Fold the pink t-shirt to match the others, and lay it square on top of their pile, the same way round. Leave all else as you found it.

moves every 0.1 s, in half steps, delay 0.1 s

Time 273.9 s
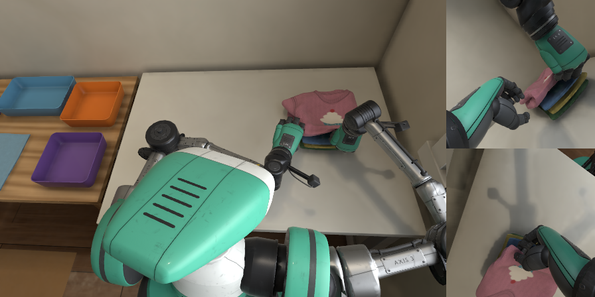C557 R582692383522558579484582445001t517542623i520559626m504557625r487551621l472553609e602654285 L538686378522580556461560430032t515476624i521430625m504430626r488430621l473428610e439669368

L490478505492522512500
L496478507495522516500
L498476513498522518500
L501476517498522518500
L501476524498522518500
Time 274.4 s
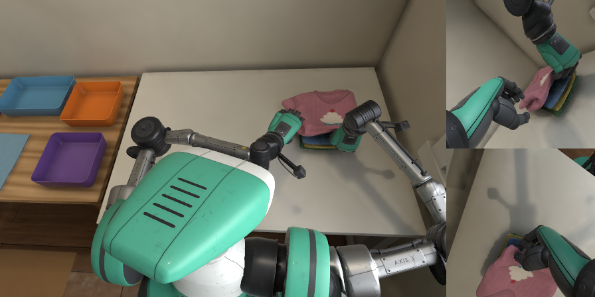C557 R582692383522558579484582445001t517542623i520559626m504557625r487551621l472553609e602654285 L537681381521585548441551438032t515476624i521430625m504430626r488430621l473428610e431665369

L501474527496522517500
L502476530495522518500e481476500
L503478533497524519500e487476498
L503480535498524518500e491480499
L505482537496522517500
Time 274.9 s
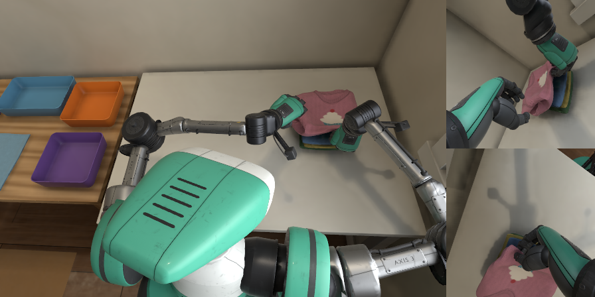C557 R582692383522558579484582445001t517542623i520559626m504557625r487551621l472553609e602654285 L537675388516589542422538450032t515476624i521430625m504430626r488430621l473428610e428660369

L505484537497522515500
L506486535499522516500
L505494532499522516500
L508496532501522517500
L514498530502522516500
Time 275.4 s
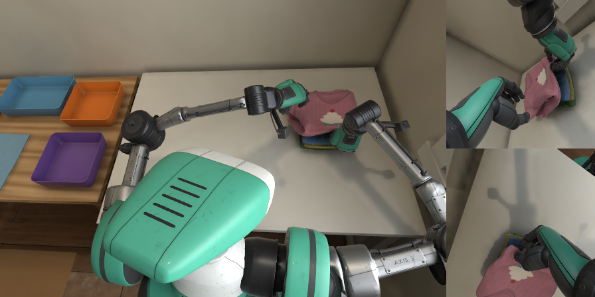C557 R582692383522558579484582445001t518542623i520559626m504557625r487551621l472553609e602654285 L539673397511592538409524466032t515476624i521430625m504430626r488430621l473428610e430657369

L519498529505522515500
L523500527506520513500
L527500527506520513500
L529500529504518512500
L531500525504518512500
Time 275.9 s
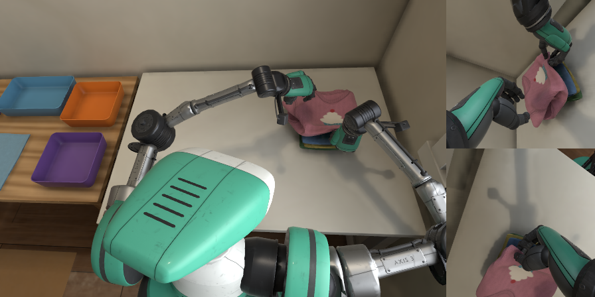C557 R582692383522558579484582445001t518542623i520559626m504557625r487551621l472553609e602654285 L545673405506592540402513484032t515476624i521430625m504430626r488430621l473428610e439656367

L531502525504518512500
L532502524504516512500e550478478
L531502522502514511500e552472475
L529498521503514509500e550474471
L526502519503514507500e551488473
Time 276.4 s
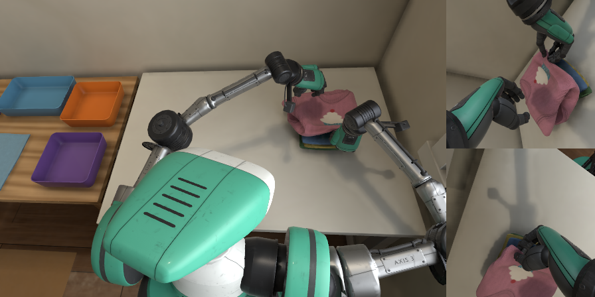C557 R582692383522558579484582445001t518542623i520559626m504557625r487551621l472553609e602655285 L552674411502591541400503498032t515476624i521430625m504430626r488430621l473428610e453652361

L521500519504510505500e548490474
L512502510502506504500
hold
hold
hold
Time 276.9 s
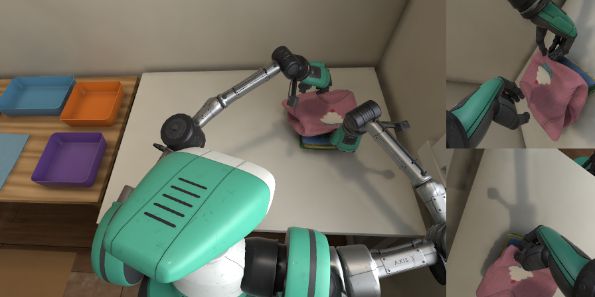C557 R582692383522558579484582445001t518542623i520559626m504557625r487551621l472553609e602654285 L555674413501591542400500504032t515476624i521430625m504430626r488430621l473428610e460650357

L500498500
hold
hold
R498498496 L493496496499496497500t500505500i500495500m500495500r500495500l500494500
R494498494 L487494491499492494500t500510500i500490500m500490500r500490500l500490500e465492518
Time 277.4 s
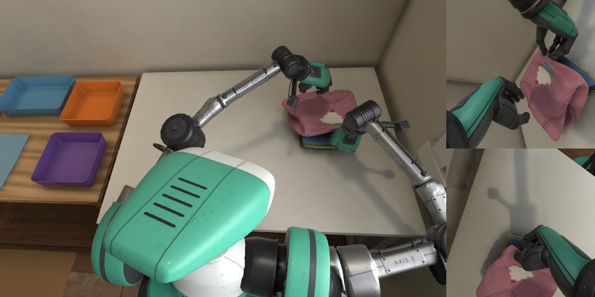C557 R582692383522558579484582445001t518542623i520559626m504557625r487551621l472553609e602655285 L555674413502591542400501502034t515477624i521429625m504428626r488428621l473426610e459650358

R494498491 L480494487498490492500r500491500e453490524
R492498490 L478494486498488492500t500506500
R493498488 L477496485497488491500
R493496488 L478496483497486491500
R492496487 L476496482497486491500
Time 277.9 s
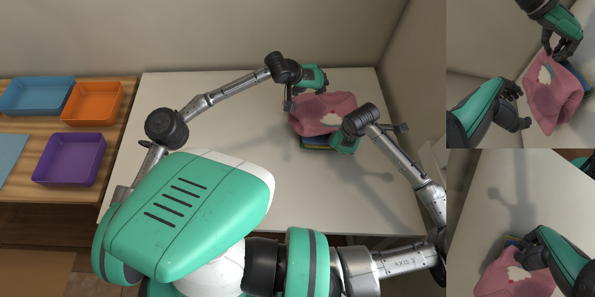C557 R580692381522558579484582445001t518542623i520559626m504557625r487551621l472553609e603655283 L550673410504591541401508492052t515487625i521420625m504420626r488420621l473418610e446649363

R490496486 L475496479498486489500
R490496486 L474496481496484488500
R492498487 L474496478496482488500
R493498486 L477496477496482488500
R491498485 L477496477496482488500e460488503
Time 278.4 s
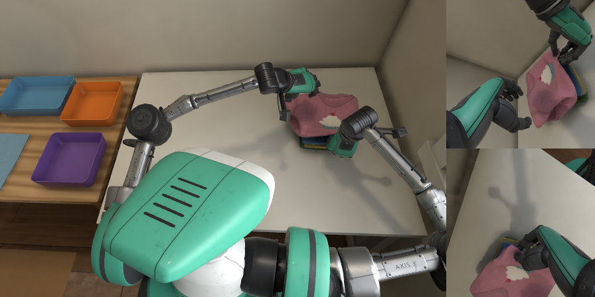C557 R578691378522557579484582445001t518542623i520559626m504557625r487551621l472553609e603656281 L544672404508591540404518477052t515487625i521420625m504420626r488420621l473418610e435647366

R493496486 L478498476496482488500e466488501
R492496487 L479498474497482486500e466492501
R492496490 L481500474495480485500e471492500
R492498490 L484500473495480485500e477492499
R494498491 L487500472497480486500e481496500
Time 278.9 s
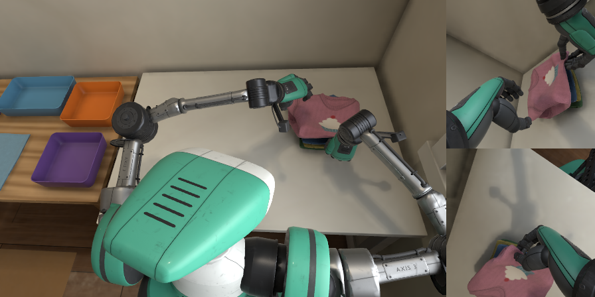C557 R576691375522558579484582445001t518542623i520559626m504557625r487551621l472553609e603656280 L539672398513591538412529461052t515487625i521420625m504420626r488420621l473418610e427645366

R495498492 L489500469500480486500
R497498493 L490504467503480485500
R499498497 L492504468504480483500
L492508468504480483500
L492512468504480486500
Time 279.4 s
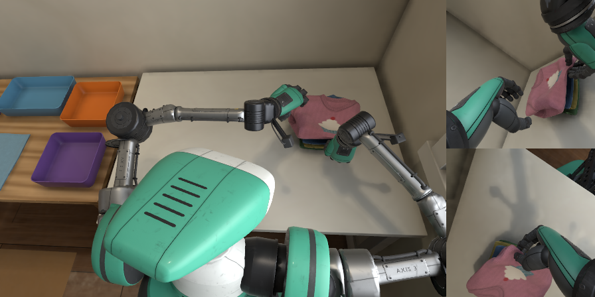C557 R576691374522557579484582445001t518542623i520559626m504557625r487551621l472553609e603657279 L537673391519588543426541447052t515487625i521420625m504420626r488420621l473418610e424645366

L493516467504480486500
L493518467504480486500
L493518467504480483500
L493518467504482483500e517502499
L494518470505482484500
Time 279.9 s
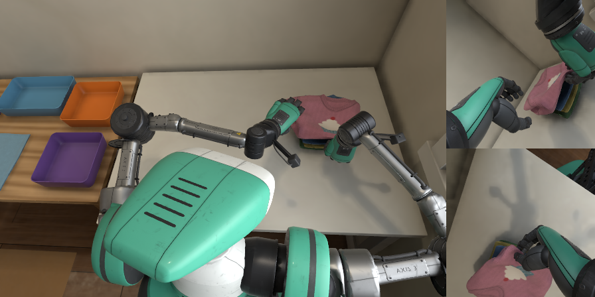C557 R576691374522558579484582445001t518542623i520559626m504557625r487551621l472553609e603657279 L535677383523584549442553438052t515487625i521420625m504420626r488420621l473418610e427647367

L494518470504482486500
L495520471504482486500
L497520472504482486500
L498520475506482487500
L499518473507484490500
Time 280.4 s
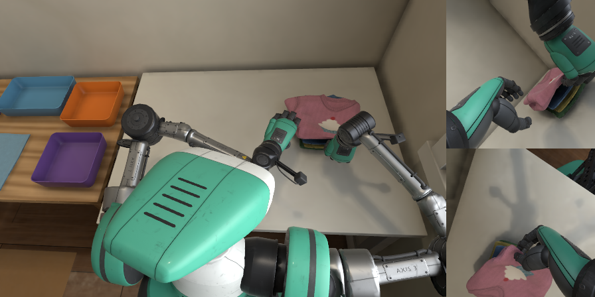C557 R576691374522558579484582445001t518542623i520559626m504557625r487551621l472553609e603657279 L534681376525579556458561433052t515487625i521420625m504420626r488420621l473418610e432649367

L503518473508486491500
L508520474510486492500
L511522476510486492500
L514522478510486492500
L516520479509488494500e551530488
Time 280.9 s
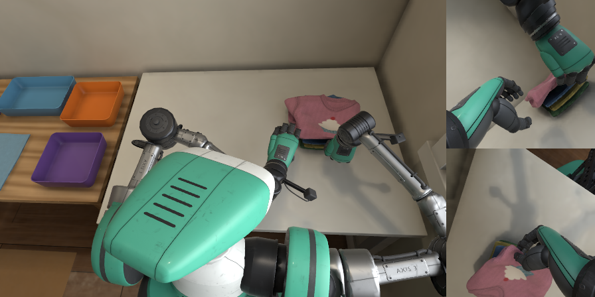C557 R576691374522558579484582445001t518542623i520559626m504557625r487551621l472553609e603657279 L536686370523572566473570433052t515487625i521420625m504420626r488420621l473418610e446652364

L515520481508488495500e544536491
L512520482506490494500e537536491
L510516485506492494500e534530489
L507508490505494496500e523518491
L503504495
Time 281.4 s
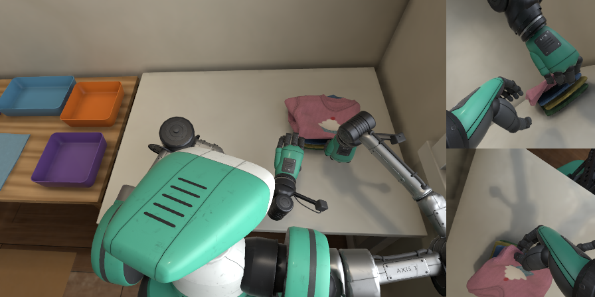C557 R576691374522558579484582445001t518542623i520559626m504557625r487551621l472553609e603656279 L539691366520567571482574436052t515487625i521420625m504420626r488420621l473418610e455660362

hold
hold
hold
L504498505
L508498513500502500500e495514504
L512500518e494522506
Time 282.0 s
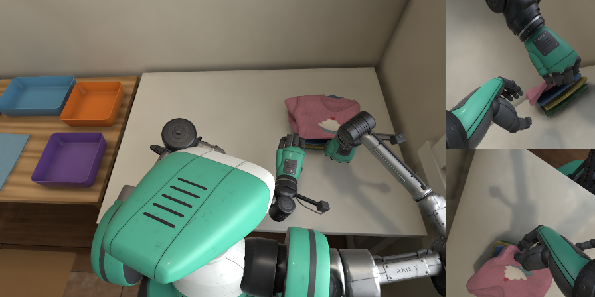C557 R576691373522558579484582445001t518542623i520559626m504557625r487551621l472553609e603656279 L540691367520567572482574436052t515487625i521420625m504420626r488420621l473418610e455660362

L513502520e495524504
L515502524500502500500e495526504
L515502524e492532505
L516504527e492538505
L515502529e493538503
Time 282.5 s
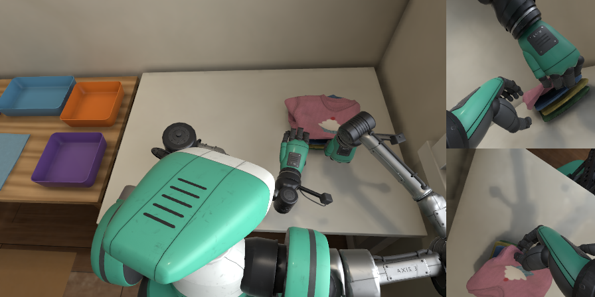C557 R576691373522558579484582445001t518542623i520559626m504557625r487551621l472553609e603656279 L543691372521567571481574436052t515487625i521420625m504420626r488420621l473418610e454667363

L513504528e493538503
L512506525e494538501
L511506527e496530499
L511506524e494524498
L507506522e494520498
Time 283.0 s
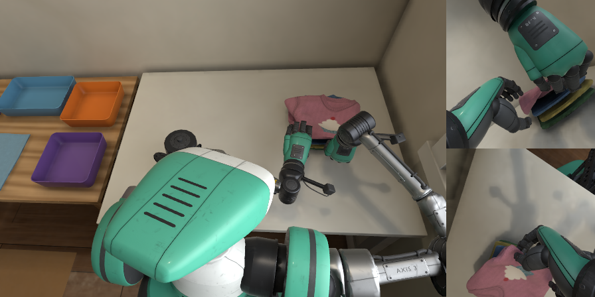C557 R576691374522558579484582445001t518542623i520559626m504557625r487551621l472553609e603657279 L547693380521567571481574436052t515487625i521420625m504420626r488419621l473418610e453676363

L506506516e496520499
hold
L501502503500502500500
hold
hold
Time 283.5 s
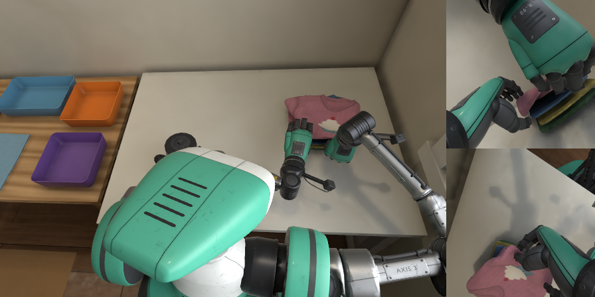C557 R576691374522558579484582445001t518542623i520559626m504557625r487551621l472553609e603657279 L548694383522567571480574436052t515487625i521420625m504420626r488420621l473418610e452679363

hold
Lt500493500i500505500m500506500r500505500l500503500
hold
Lt500494500i500505500m500506500r500505500l500503500
Lt500495500i500505500m500506500r500505500l500503500
Lt500496500i500505500m500506500r500505500l500503500
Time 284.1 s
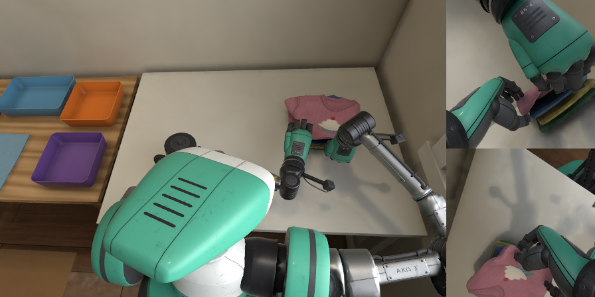C557 R576691374522558579484582445001t518542623i520559626m504557625r487551621l472553609e603657279 L548694382522567571480574436039t515480625i521425625m504427626r488425621l473421610e452679363

Lt500496500i500505500m500506500r500505500l500503500
Lt500495500i500505500m500506500r500505500l500504500
Lt500495500i500505500m500506500r500505500
Lt500495500i500505500m500506500r500505500l500504500
Lt500495500i500505500m500506500r500505500l500504500
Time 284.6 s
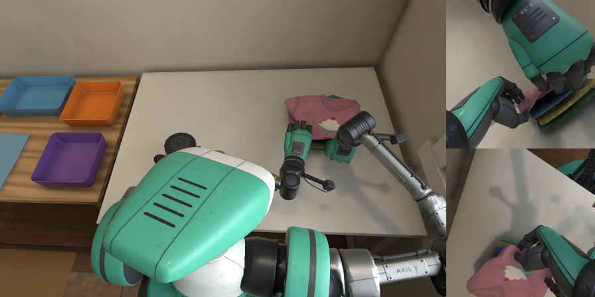C557 R576691374522558579484582445001t518542623i520559626m504557625r487551621l472553609e603657279 L548694382522567571480574436023t515473625i521434625m504436626r488433621l473427610e452679363

Lt500495500i500505500m500506500r500505500l500504500
Lt500495500i500505500m500506500r500505500l500505500
Lt500495500i500505500m500506500r500505500l500505500
Lt500495500i500505500m500506499r500505500l500506500
Lt500494500i500506500m500506499r500505500l500506500
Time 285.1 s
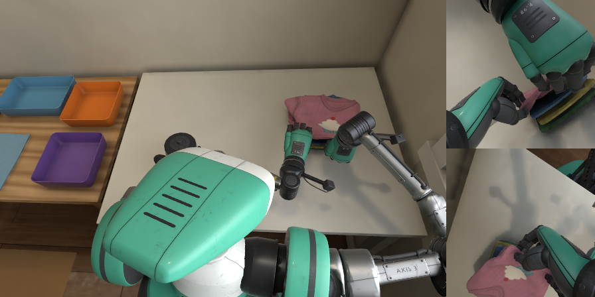C557 R576691374522558579484582445001t518542623i520559626m504557625r487551621l472553609e603657279 L548694382522567571480574436007t516466625i521441626m504445626r488441621l472434610e452679363

Lt499494500i500506500m500506500r500505500l500506500
Lt499493499i500506499m500506499r500505500l500506500
Lt499491499i500507499m500505499r500505500l500506500
Lt499495498i500507498r500505500l500506500
Lt500493498i499505498m500503498r500505500l500507500
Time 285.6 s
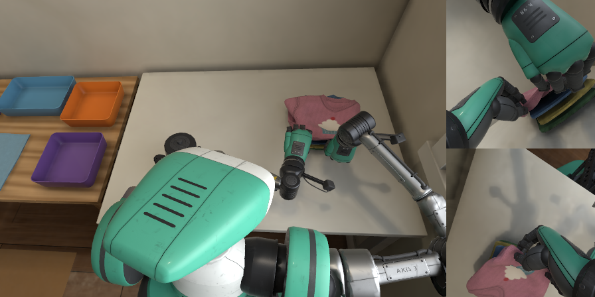C557 R576691374522558579484582445001t518542623i520559626m504557625r487551621l472553609e603657279 L548694382522567571480574436001t515463626i522446627m504450627r488449622l472444610e452679363

Lt501482494i499509497m500507497r500503500l500506499
Lt502470488i498514494m501510495
Lt504463483i498519492m501512494
hold
hold
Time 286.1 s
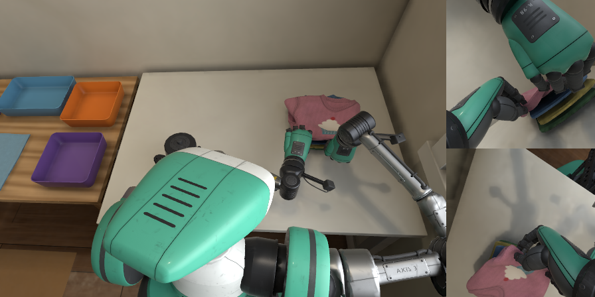C557 R576691374522558579484582445001t518542623i520559626m504557625r487551621l472553609e603657279 L548694382522567571480574436000t515461625i520447626m502454625r488453622l472451609e452679363

Lt504466484i499520491
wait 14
R499490504500502500500 L501488503
R499480509500504500500 L500476507497502501500
R498470513500506500500 L500468512
R498468513500506500500 L498466511494502501500
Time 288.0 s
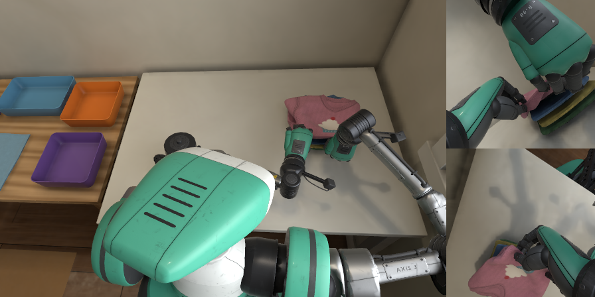C557 R576688375524558578483582445001t517542623i520559626m504557625r487551621l472553609e603654281 L548691383522568570480573435000t516460625i521446627m502454625r488453622l472451609e451678364

R497466515500508500500 L498462511496504502500
R497464515501508498500 L498458511496504502500e490464508
R495460516501508498500 L497456512494504501500e490448508
R496456514500510500500 L495454511494504501500e488440507
R492454512500510500500 L495452508494504501500e485444505
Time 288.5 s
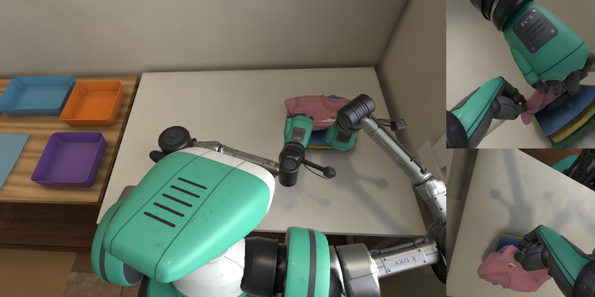C557 R575679379529557576480582446001t517542623i520559626m504557625r487551621l472553609e601649287 L547681387523571567477570433000t516460625i521446627m502454625r488453622l472451609e449669365

R492454509500510500500 L494450506493504503500e486456503
R491450506 L492446505493504503500e486468503
R492448502 L491446503493504503500
R489442502500498500500 L490440501492506505500
R487436501500496500500 L488434500491506503500
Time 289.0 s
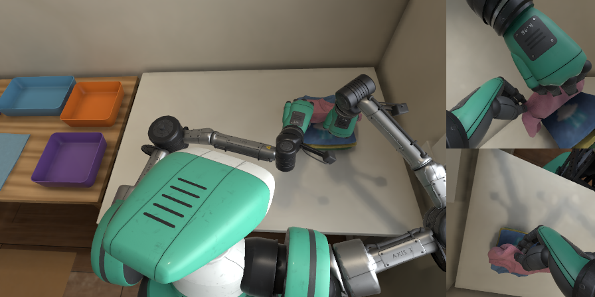C557 R574669380533558575477582447001t517542623i520559626m504557625r487551621l472553609e598644290 L546670388524575562473567430000t516460625i521446627m502454625r488453622l472451609e446661366

R485434497500496500500 L484430499491506503500
R482434498500494500500 L481432497490506505500e487466498
R482440498 L480436494490506505500
R481448497500494500500e486480515 L478440493491506503500
R478462497500494500500e488488514 L477454495491504503500
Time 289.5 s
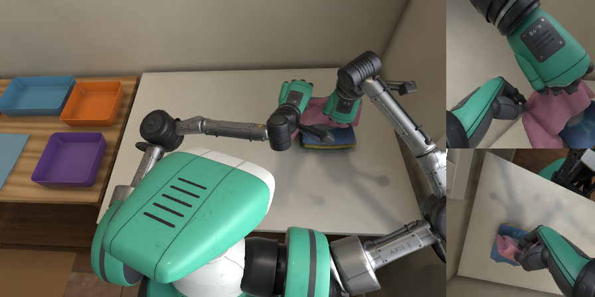C557 R569651380530558576479581446001t517542623i520559626m504557625r487551621l472553609e594635294 L541652387524581553467558426000t516460625i521446627m502454625r488453622l472451609e443653366

R478476497497494501500 L474466495490504505500
R477488495496496502500 L474482492490506505500
R475492491494496501500 L472490489490508505500
R470496483494496501500 L469498485490510505500
R467498478493494503500 L467498481490510508500e466488504
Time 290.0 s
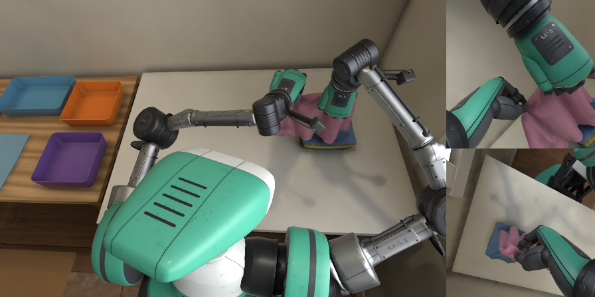C557 R563647379526561575481579442001t517542623i520559626m504557625r487551621l472553609e591633296 L535647385523587544460550423000t516460625i521446627m502454625r488453622l472451609e438652367

R466498475493496503500e496488495 L465498477490510508500e458474501
R464498474493496503500i500481492e492482490 L464498474491508506500e456468498
R465498473494496501500e492482490 L464498474490508505500e456474498
R467500474494496501500 L464500474490508505500e467488500
R471498479496496502500 L469498478492506505500e476496501
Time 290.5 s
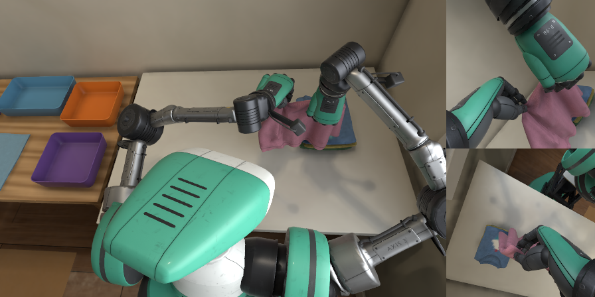C557 R555647372522565573482576438001t518542623i523558626m504557626r487551621l472553609e590630294 L526647378522591535452541423000t516460625i521446627m502454625r488453622l472451609e428647366

R474498481496498502500t500525488 L474500481495504504500e480500501
R484498487 L484500487496504502500
R494498494
L498500499
hold
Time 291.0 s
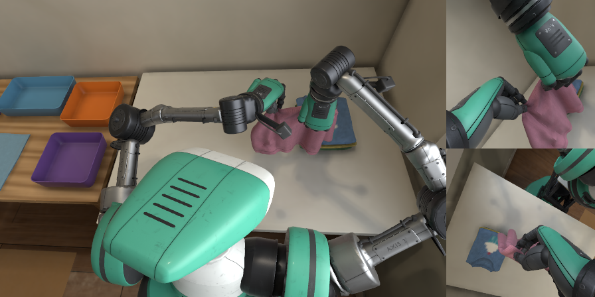C557 R550647369521567572482575436001t519542623i523558626m504557626r487551621l472553609e590629294 L522647375522593531448538423000t516459625i521446627m502454625r488453622l472451609e425647367

L500498500
hold
hold
L501498498
hold
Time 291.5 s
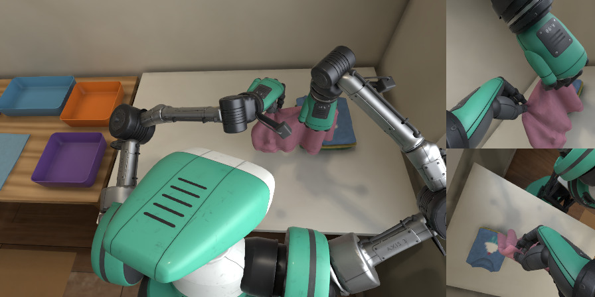C557 R550647369521567572482575436001t519542623i523558626m504557626r487551621l472553609e590629294 L522647375521593531448538423000t516459625i521446627m502454625r488453622l472451609e425647367

hold
hold
hold
hold
hold
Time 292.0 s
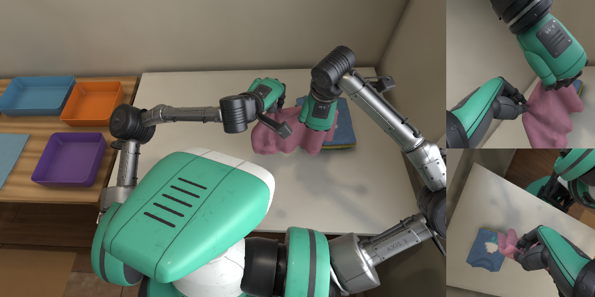C557 R550647369521567572482575436001t519542623i523558626m504557626r487551621l472553609e590629294 L522647375521593531448538423000t516459625i521446627m502454625r488453622l472451609e425647367

hold
hold
hold
hold
hold
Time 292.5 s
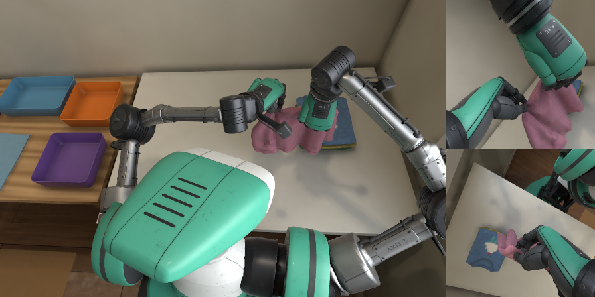C557 R550647369521567572482575436001t519542623i523558626m504557626r487551621l472553609e590629294 L522647375521593531448538423000t516459625i521446627m502454625r488453622l472451609e425647367

hold
hold
hold
B491500500
B477500500
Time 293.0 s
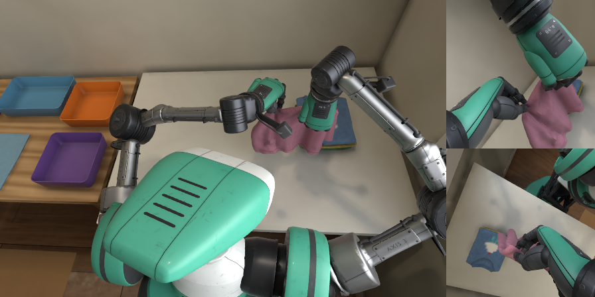C557 R550647369521567571482574436001t519542623i523558626m504557626r487551621l472553609e589629293 L522647375521593531448538423000t516459625i521446627m502454625r488453622l472451609e425647366

R498496492500498500500 B463500500
B459500500
B465500500
B480500500
B492503501
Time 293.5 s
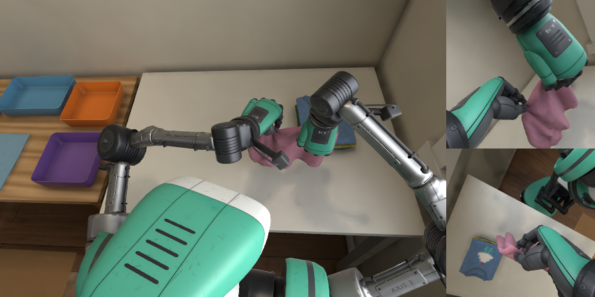C557 R546646350520566572482575436001t519542623i523558626m504557626r487551621l472553609e586629279 L518646356522592532448539424000t516459625i521446627m502454625r488453622l472451609e422647351

B492509504
B485518507
B477525509
B471532512
B465538514
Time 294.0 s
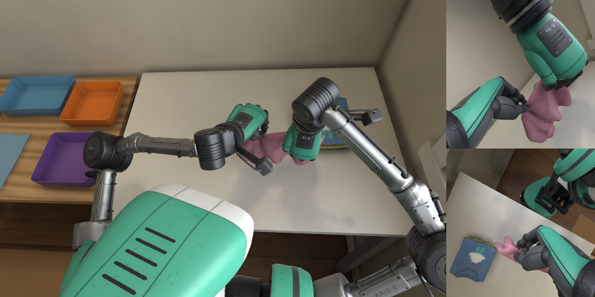C557 R533646347518567572484574435001t519542623i523558626m504557626r487551621l472553609e574629274 L504646352521593532450538422000t516459625i521446627m502454625r488453622l472451609e408647342

B462543516
B460546517
B458547518
B457547517
B459545517
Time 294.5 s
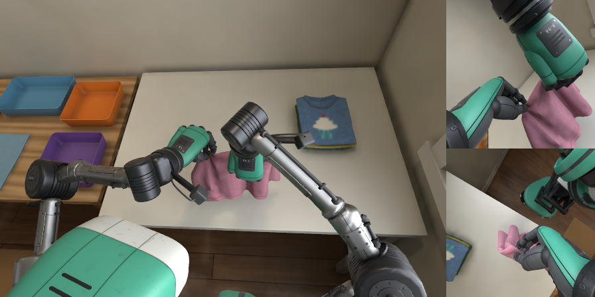C557 R503647337514567573487574434001t519542623i523558626m504557626r487551621l472553609e552629267 L474647341519593533455538419000t516459625i521446627m502454625r488453622l472451609e382647327

B462542516
B466538514
B471532512
B478525509
B485517507
